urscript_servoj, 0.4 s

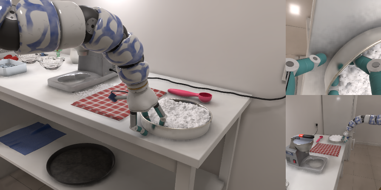R joints 24 -3 25 25 49 -23 -1, 480 -520 21, 33 -8 -94, 91 -24 34, 29, tips 0 -22 146, 20 13 146, -20 12 146. Torso joints 871. Camera -137 -893 406, 78 51 -36, 56 -83 3
servoj([0.4260, -0.0466, 0.4341, 0.4442, 0.8616, -0.4063, -0.0120])
rq_move(202)
set_thumb([0.000, -0.022, 0.146])
set_index([0.020, 0.013, 0.146])
set_middle([-0.020, 0.012, 0.146])
set_torso([0.871])

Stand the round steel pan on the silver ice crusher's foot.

servoj([0.4324, -0.0470, 0.4359, 0.4471, 0.8632, -0.4074, -0.0090])
rq_move(223)
set_thumb([0.000, -0.015, 0.146])
set_index([0.015, 0.008, 0.147])
set_middle([-0.015, 0.009, 0.147])
